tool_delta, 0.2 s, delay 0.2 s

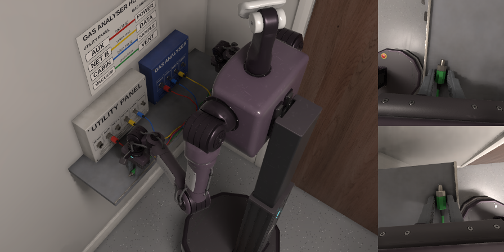R 191 1516 1393, 14 97 19, 80 0 -60, 24. L -208 1515 855, -15 98 -15, -81 -3 58, 24. Base. Camera 1531, 1 81 58, 100 -1 0

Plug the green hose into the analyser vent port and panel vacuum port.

R500500501500500500476 L500500501500500500476 B500500500
